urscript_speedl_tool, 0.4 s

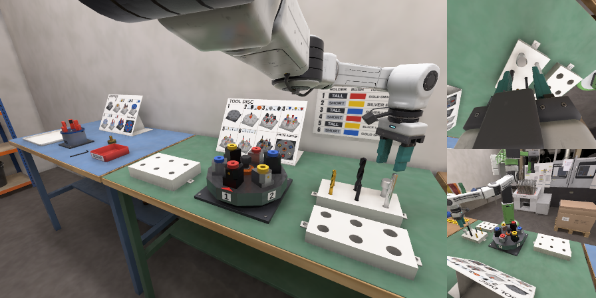R 467 267 535, 0 100 0, 15 0 -99, 45. Base. Camera 415, -1 36 93, 100 4 0

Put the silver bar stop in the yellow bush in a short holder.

speedl(in_tool([0.011, 0.006, 0.071, -0.01, -0.02, 0.00]), a=5)
rq_move(132)
set_base([0.000, 0.000, 0.000])
